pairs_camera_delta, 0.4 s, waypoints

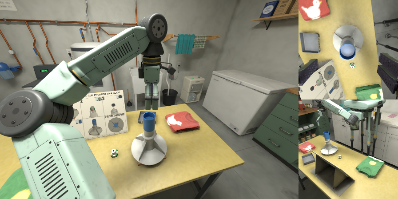R 9 2 424, 0 86 52, -1 52 -86, 120. Base. Camera 1369, 0 -86 -51

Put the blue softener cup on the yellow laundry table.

position x=+0 y=+0 z=+1 | base forward=+4 left=-29 turn_left=+0.0
